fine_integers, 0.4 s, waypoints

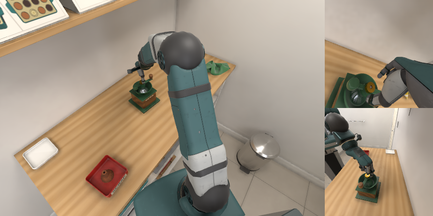R 699 -1 203, 1 0 -100, 100 -2 1, 34, tips 15 13 124, 15 81 126, 7 44 74. Camera 11 145 803, 58 -23 -78, -37 -93 0
69912,-86,20334,22431,21886,107,3389,1479,1320,12447,1490,8057,12553,656,4362,7364

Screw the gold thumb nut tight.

63568,-84,24738,21452,20890,2091,5345,1469,-92,12449,1484,9497,12556,655,4346,7361
